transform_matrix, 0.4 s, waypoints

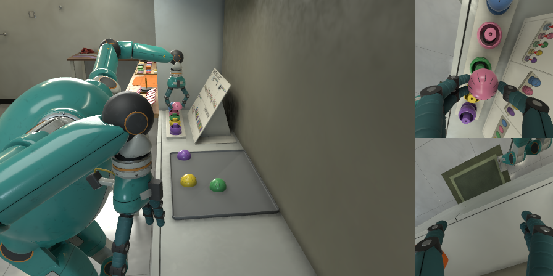R 250 -480 168, 0 0 -100, 36 93 0, 126, tips 0 -75 146, 12 74 147, -12 74 147. L 367 579 107, 0 -1 -100, 98 21 0, 46, tips 0 31 145, 12 -31 146, -12 -32 146. Base. Camera 301 -908 543, 14 91 -38, 99 -14 2
right matrix: -0.932 0.362 -0.002 0.250 0.362 0.932 0.000 -0.480 0.002 -0.001 -1.000 0.168; gripper: 0.126; thumb: 0.000 -0.075 0.146; index: 0.012 0.074 0.147; middle: -0.012 0.074 0.147
left matrix: -0.209 0.978 -0.001 0.367 0.978 0.209 -0.005 0.579 -0.005 -0.002 -1.000 0.107; gripper: 0.046; thumb: 0.000 0.031 0.145; index: 0.012 -0.031 0.146; middle: -0.012 -0.032 0.146
base: 0.000 0.000 0.000

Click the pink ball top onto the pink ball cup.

right matrix: -0.932 0.362 -0.003 0.250 0.362 0.932 -0.001 -0.480 0.002 -0.002 -1.000 0.168
left matrix: -0.209 0.978 -0.001 0.361 0.978 0.209 0.000 0.633 0.001 -0.001 -1.000 0.093; gripper: 0.031; thumb: 0.000 0.016 0.141; index: 0.012 -0.018 0.143; middle: -0.012 -0.019 0.143
